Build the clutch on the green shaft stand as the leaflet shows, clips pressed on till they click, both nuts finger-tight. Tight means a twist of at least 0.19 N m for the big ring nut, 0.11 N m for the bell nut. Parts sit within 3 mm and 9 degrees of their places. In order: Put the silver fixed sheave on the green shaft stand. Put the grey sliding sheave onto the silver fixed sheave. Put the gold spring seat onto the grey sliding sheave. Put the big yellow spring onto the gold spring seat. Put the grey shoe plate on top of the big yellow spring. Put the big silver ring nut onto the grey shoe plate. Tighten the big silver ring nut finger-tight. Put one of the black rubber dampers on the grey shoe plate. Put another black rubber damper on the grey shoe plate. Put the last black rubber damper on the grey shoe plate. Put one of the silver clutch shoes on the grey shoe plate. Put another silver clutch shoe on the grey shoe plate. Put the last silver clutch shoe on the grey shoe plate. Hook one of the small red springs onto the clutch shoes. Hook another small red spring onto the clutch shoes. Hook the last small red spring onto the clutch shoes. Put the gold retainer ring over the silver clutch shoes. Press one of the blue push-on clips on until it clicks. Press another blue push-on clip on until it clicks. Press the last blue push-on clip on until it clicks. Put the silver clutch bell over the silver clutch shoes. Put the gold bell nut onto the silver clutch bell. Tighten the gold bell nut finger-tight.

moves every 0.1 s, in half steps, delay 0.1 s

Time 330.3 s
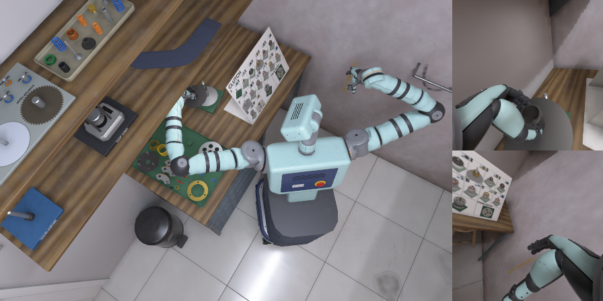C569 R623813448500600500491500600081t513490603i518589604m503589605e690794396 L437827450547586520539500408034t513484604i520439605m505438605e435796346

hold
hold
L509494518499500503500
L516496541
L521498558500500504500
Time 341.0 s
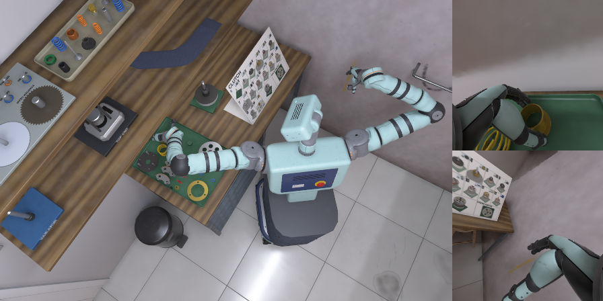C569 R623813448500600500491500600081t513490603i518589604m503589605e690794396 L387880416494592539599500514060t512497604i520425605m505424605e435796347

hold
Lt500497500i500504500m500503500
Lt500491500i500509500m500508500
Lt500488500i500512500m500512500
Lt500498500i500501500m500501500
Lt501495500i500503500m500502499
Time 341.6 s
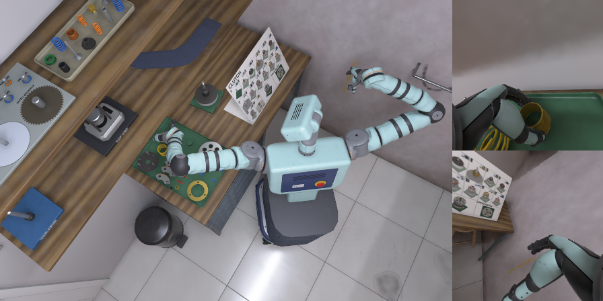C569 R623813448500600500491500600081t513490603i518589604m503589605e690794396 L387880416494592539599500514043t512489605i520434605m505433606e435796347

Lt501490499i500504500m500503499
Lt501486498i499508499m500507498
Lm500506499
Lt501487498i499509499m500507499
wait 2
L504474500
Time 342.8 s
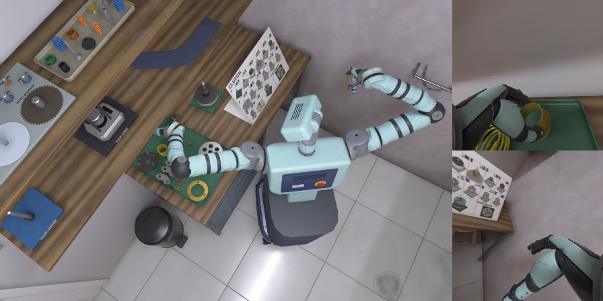C569 R623813448500600500491500600081t513490603i518589604m503589605e690794396 L395868424498592539600500505040t513487604i520435605m505434605e437794344

L562444566500526500500
L561444564502526499500e493508516
L563446563502526499500
L564446565500524500500
L564446565500524500500
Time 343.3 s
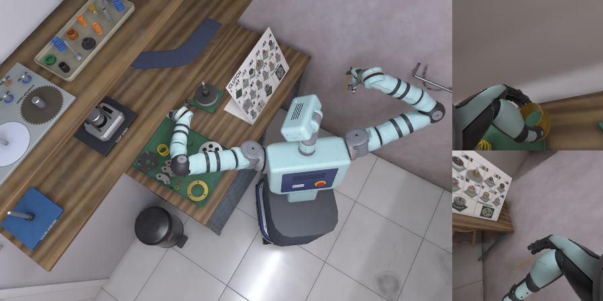C569 R623813448500600500491500600081t513490603i518589604m503589605e690794396 L412854441507592538598500481040t513487604i520435605m505434605e435795349

L562446566502524499500
L562446566502526499500
L563446563500526500500
L563444563500524500500
L561446564500524500500
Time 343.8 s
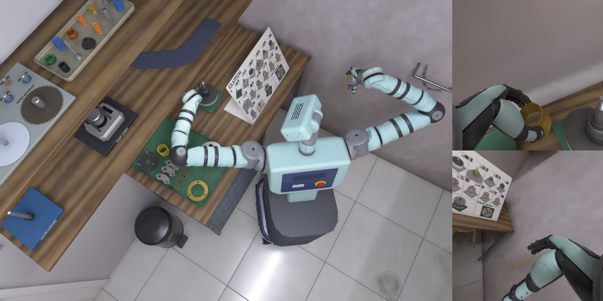C569 R623813448500600500491500600081t513490603i518589604m503589605e690794396 L430840459516592535591500459040t513487604i520435605m505434605e433795361

L561446564502524499500
L561450562502524499500
L546474546500518500500
L531498529500512500500
L515504511502506499500
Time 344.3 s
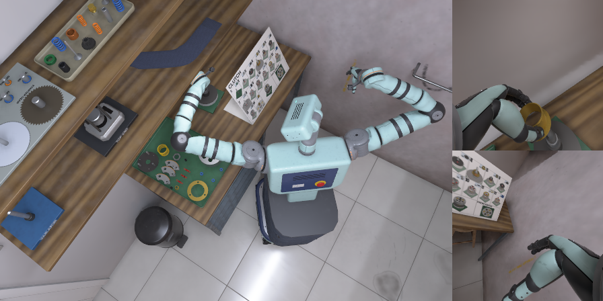C569 R623813448500600500491500600081t513490603i518589604m503589605e690794396 L445831475523593531581500442040t513487604i520435605m505434605e434795375

L504500500
hold
hold
hold
hold
hold
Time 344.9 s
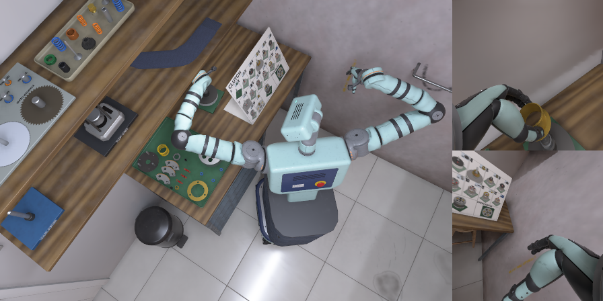C569 R623813448500600500491500600081t513490603i518589604m503589605e690794396 L446831476523592531580500440040t513487604i520435605m505434605e434795376

L499498498
hold
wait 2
L503500497499500503500
L505502496500500504500
hold
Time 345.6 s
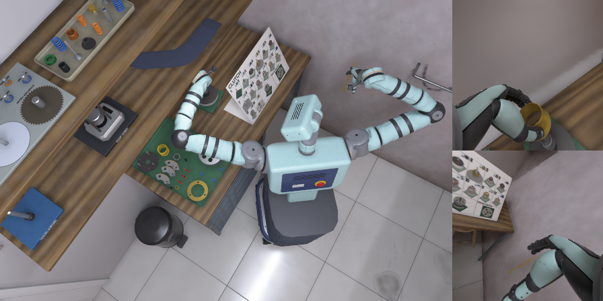C569 R623813448500600500491500600081t513490603i518589604m503589605e690794396 L446832476522593531580501440040t513487604i520435605m505434605e434796376

L501500497
L501514497
L501530497
L501538497
L501540497
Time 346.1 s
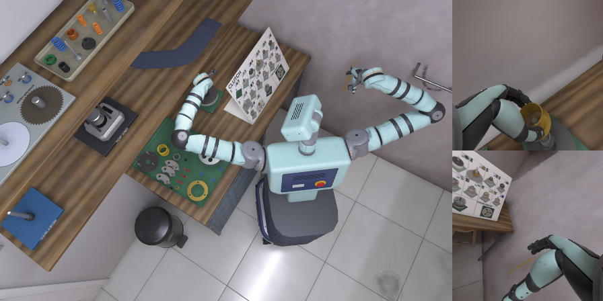C569 R623813448500600500491500600081t513490603i518589604m503589605e690794396 L446837476522593531580501440040t513487604i520435605m505434605e434796376

L501538497
L501540497
L501540497
L501538497e502500510
L501538497e501504514
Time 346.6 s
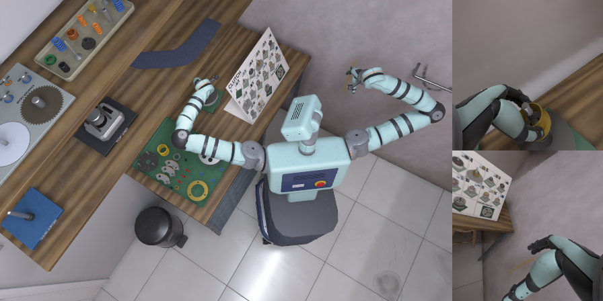C569 R623813448500600500491500600081t513490603i518589604m503589605e690794396 L446851476522593531580501440040t513487604i520435605m505434605e434798377

L501534497e500508511
L501522497
hold
hold
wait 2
L499500498498500501500
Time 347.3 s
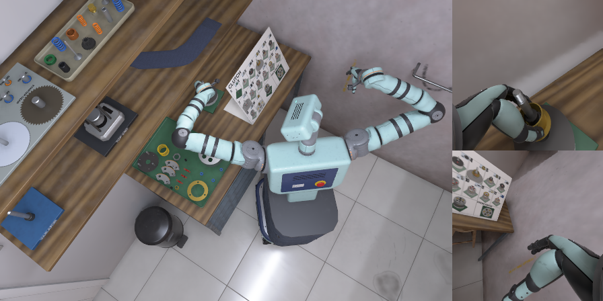C569 R623813448500600500491500600081t513490603i518589604m503589605e690794396 L447856476522593531580501440040t513487604i520435605m505434605e434799378

L499506498497500503500
L499510498
L499508498
L501504497
hold
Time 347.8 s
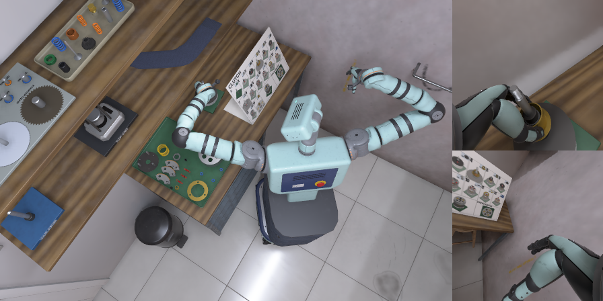C569 R623813448500600500491500600081t513490603i518589604m503589605e690794396 L446859476520593529580501440040t513487604i520435605m505434605e434800379

hold
hold
L501512497
L501528497
L500530500
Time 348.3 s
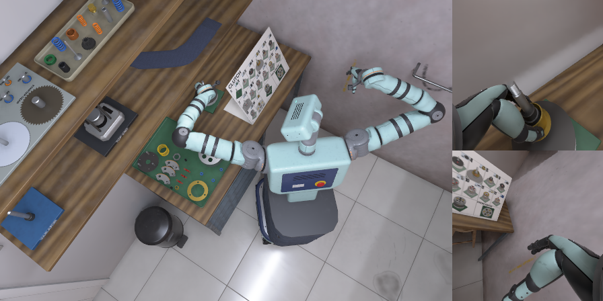C569 R623813448500600500491500600081t513490603i518589604m503589605e690794396 L446862475520593529580501440040t513487604i520435605m505434605e434801380

L500522500
L501510497
hold
L501498497
hold
Lt500489498i499506499m500504499
Lt500496500i500502500m500501500
Lt500501500i500499500m500499500
Lt500501500i500499500m500499500
Lt500502500i500498500m500498500
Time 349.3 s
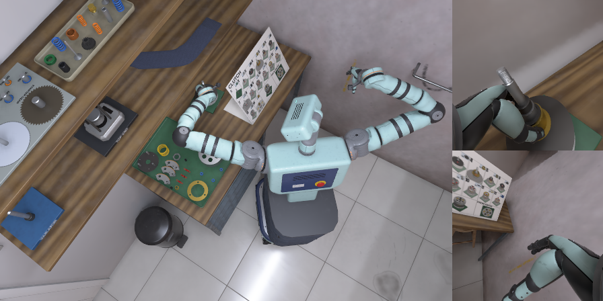C569 R623813448500600500491500600081t513490603i518589604m503589605e690794396 L446866476520593529580501440043t513489604i520433605m505433605e434802381

Lt500502500i500498500m500498500
Lt500506500i500494500m500495500
Lt500505500
hold
Lt500501500
L498494494
L488484479
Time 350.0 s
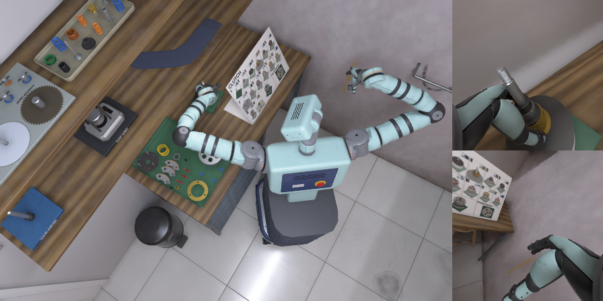C569 R623813448500600500491500600081t513490603i518589604m503589605e690794396 L446866476520593529580501440054t513494605i520427605m505428605e434802380

L473474459t500503500i500497500m500497500
L457482435t500508500i500492500m500492500
L444496417499500498500
L438502408
L438502408
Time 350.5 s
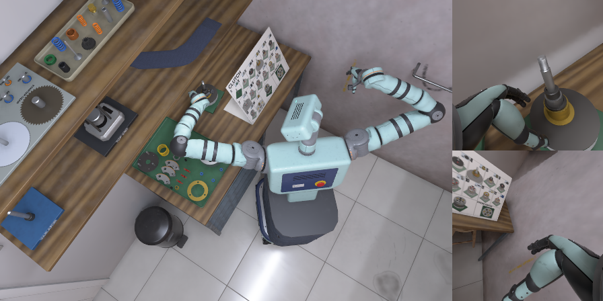C569 R623813448500600500491500600081t513490603i518589604m503589605e690794396 L435863460521593530580501440068t513501605i520420606m505421605e433797361

L438504408499500498500
L436504409
L436502409e521486434
L438502408
L438504408499500498500
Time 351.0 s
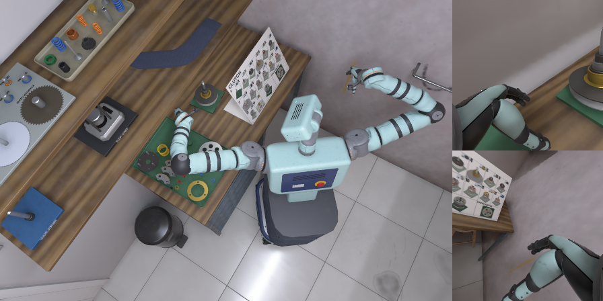C569 R623813448500600500491500600081t513490603i518589604m503589605e690794396 L417865436521593530580501440070t513502604i520419605m505420605e438792341

L438504408
L438502408500500500500e519500456
L437500409e517530444
L437502409e515550440
L442506411
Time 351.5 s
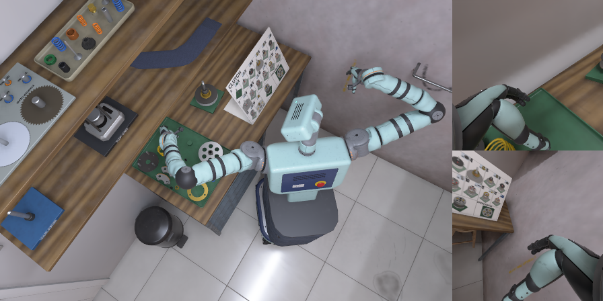C569 R623813448500600500491500600081t513490603i518589604m503589605e690795396 L399866411522593530580500441070t513502604i520419605m505420605e444795326

L452514426499502498500e508542467
L466520445e501530487
L482514471
hold
hold
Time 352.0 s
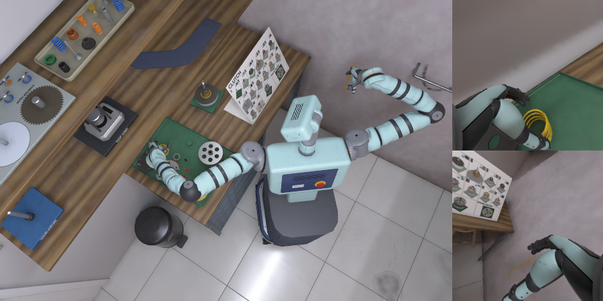C569 R623813448500600500491500600081t513490603i518589604m503589605e690795396 L389871397524593530580499440070t513502604i520419605m505420605e445803321

hold
hold
hold
L502508495501500502500
L503520492
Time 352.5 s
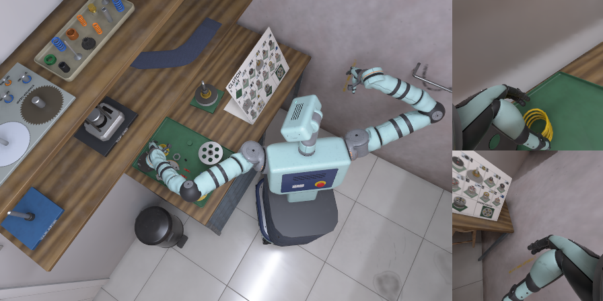C569 R623813448500600500491500600081t513490603i518589604m503589605e690794396 L389872397523593529580500440070t513502604i520419605m505420605e445803321

L503522492501498502500e495500504
L502518495e495496508
L501510497e496498506
Le499500503
hold
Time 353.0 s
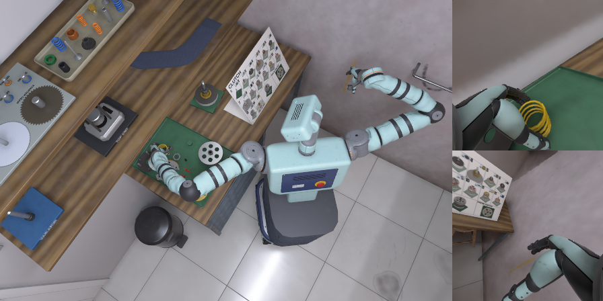C569 R623813448500600500491500600081t513490603i518589604m503589605e690794396 L389876396522593530580500441070t513502604i520419605m505420605e444804322

Lt500497500i500502500m500503500
Lt500492500i500508500m500509500
L502496499t500488500i500512500m500512500
Lt500492500i500506500m500507500
Li500501500m500502500
Lt500491500i499502500m500503500
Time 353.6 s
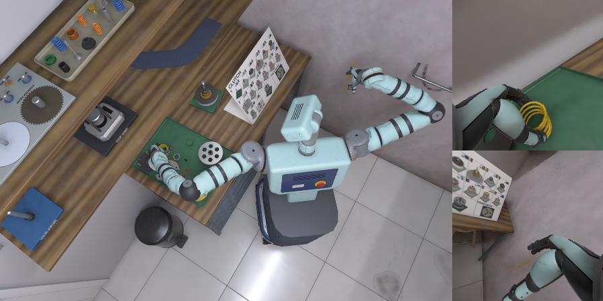C569 R623813448500600500491500600081t513490603i518589604m503589605e690794396 L389876396522593530580500440052t513493605i520428606m505429605e444804322

Lt501486499i499505500m500506499
hold
Lt501487499i500508500m500509499
hold
Lt500487499
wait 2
L505474502
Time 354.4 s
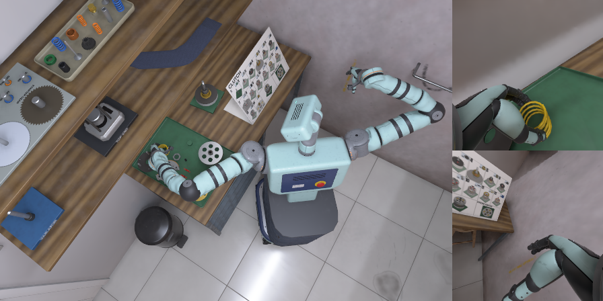C569 R623813448500600500491500600081t513490603i518589604m503589605e690794396 L389876396522593530580500441049t513492605i520429606m505430605e444804322

L510454509500502500500
L526448533500504500500
L539448556502506499500
L549450571502506499500
L553452576500508500500
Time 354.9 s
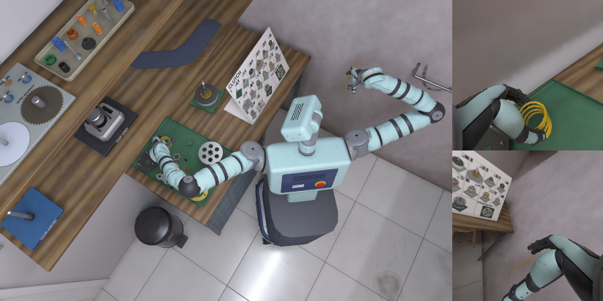C569 R623813448500600500491500600081t513490603i518589604m503589605e690794396 L397864407523593530578501438049t513492605i520430606m505430605e445793326

L556452577500508500500
L555452575502508499500
L555452575502508499500
L556452577500508500500
L556452577500508500500
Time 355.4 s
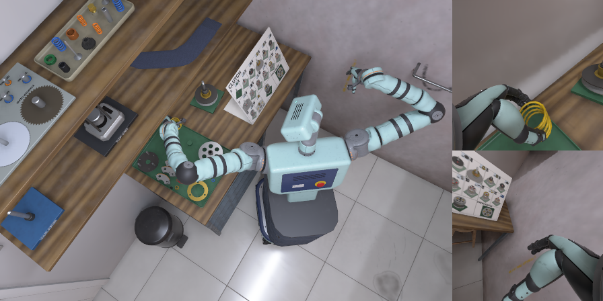C569 R623813448500600500491500600081t513490603i518589604m503589605e690794396 L412852428525593527573500432049t513492605i520430606m505430605e444783337

L554452578502508499500
L553450576502508499500
L553450576502506499500
L553452576502506499500
L553452576503508501500
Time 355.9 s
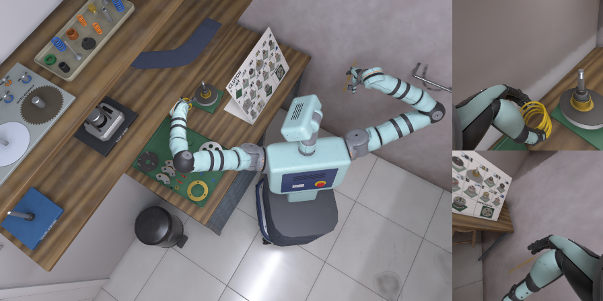C569 R623813448500600500491500600081t513490603i518589604m503589605e690794396 L427839450527593525569500427049t513492605i521430606m505430605e440784349

L555450575503508501500
L555452575500508500500
L553452576500508500500
L552456572502506499500
L541476557502506499500
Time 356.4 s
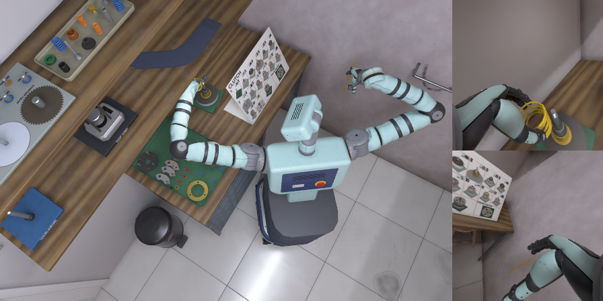C569 R623813448500600500491500600081t513490603i518589604m503589605e690794396 L442827470529593523563500423049t513492605i521430606m505430605e433797368

L529496536
L515502516
L505498502
hold
hold
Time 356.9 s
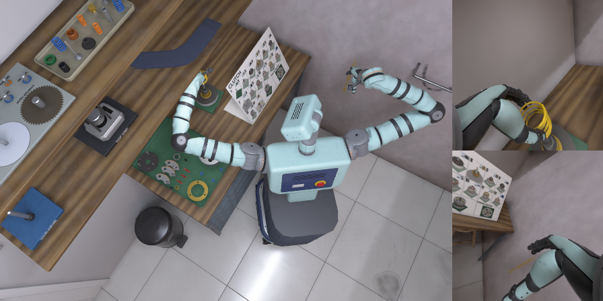C569 R623813448500600500491500600081t513490603i518589604m503589605e690794396 L446827476529593523562500422049t513492605i521430606m505430605e433801375

L499510498
L499520498
L501524497
L501528497
L501544497
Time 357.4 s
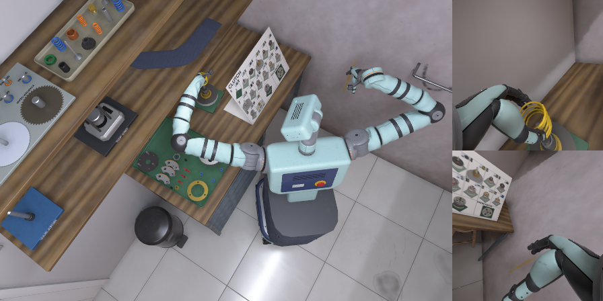C569 R623813448500600500491500600081t513490603i518589604m503589605e690794396 L446833476529593523562500422049t513492605i521430606m505430605e432802374

L501558497
L501566497
L501568497e498508501
L500570496e498512507
L501566497
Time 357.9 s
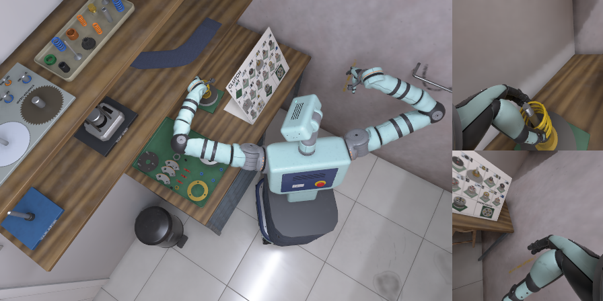C569 R623813448500600500491500600081t513490603i518589604m503589605e690794396 L446852476529593523562500422049t513492605i521430606m505430605e432805374

L501552497
L501536497
L501518497
hold
Lt501486498i498506499
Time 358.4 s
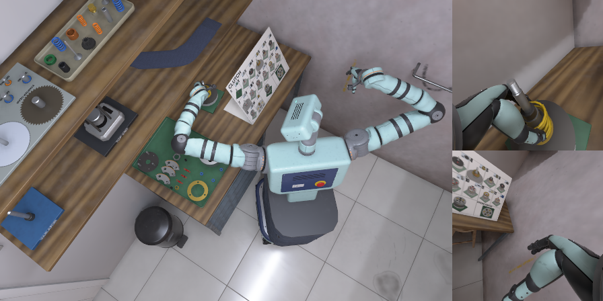C569 R623813448500600500491500600081t513490603i518589604m503589605e690794396 L446861476529593523562500422049t513492605i521430606m505430605e431808375

hold
Lt501489499i499505500m500506499
Lt500496500i500502500m500502500
Lt500500501i501500500m500499500
Lt500501500i500499500m500499500
Lt500502500i500498500m500498500
Lt500502500i500497500m500497500
Lt500505500i500494500m500494500
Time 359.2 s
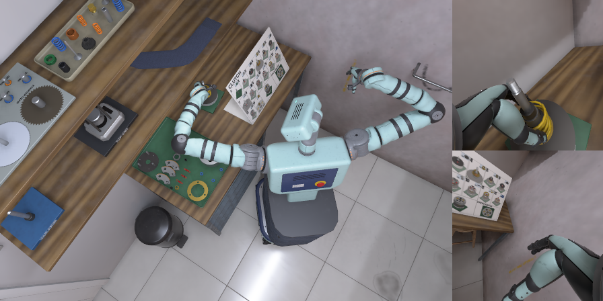C569 R623813448500600500491500600081t513490603i518589604m503589605e690794396 L446862476529593523562500422055t513495605i521427605m505427605e431808375

Li500496500
hold
Li499499500
L501492497
L501468497
L501440497
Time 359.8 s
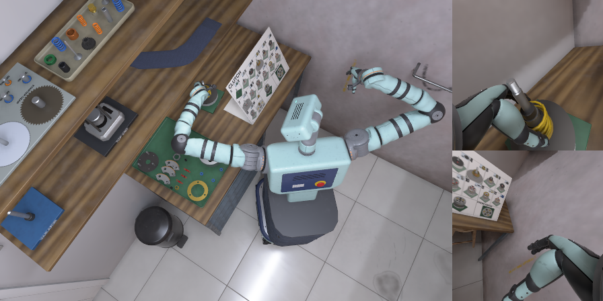C569 R623813448500600500491500600081t513490603i518589604m503589605e690794396 L446860476529593523562500422064t513499605i520423606m505422605e431807375

L501422497
L501418497
L499446498e500500500
Le496518501
Le494534507
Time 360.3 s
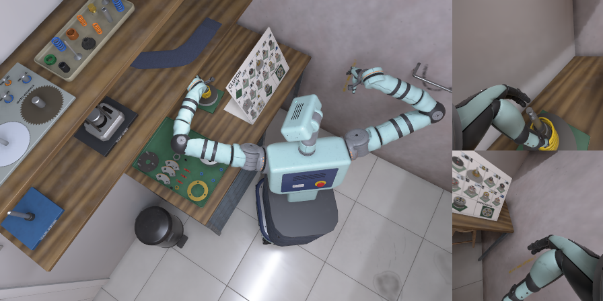C569 R623813448500600500491500600081t513490603i518589604m503589605e690794396 L446844475529593523562500422064t513499605i520423606m505422605e432805373

Le494538507
Le494544507
Le495560510
L500496494500502500500t500499500i500501500m500502500e496568512
L481502473498504501500t500493500i500507500m500508500e496546489
